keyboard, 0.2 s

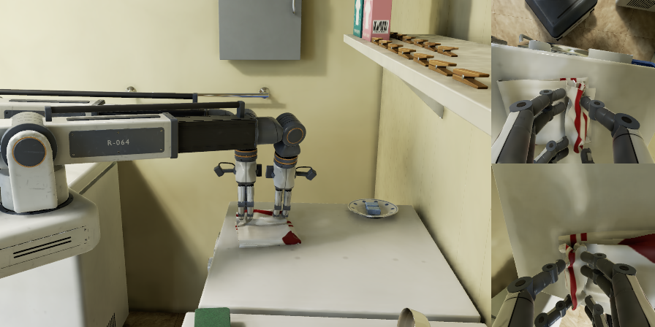R 87 523 1337, -7 96 28, 3 29 -96, 21, tips 0 -20 146, 12 19 147, -12 18 147. L -3 530 1331, -1 100 0, -1 0 100, 21, tips 0 20 145, 12 -19 146, -12 -18 147. Camera 575, 0 28 96, 100 1 0

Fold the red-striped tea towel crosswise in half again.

R> d2 r10 q1 L> r11 w1 e3 z21 thumb 0 9 0 index 0 -10 0 middle 0 -10 0
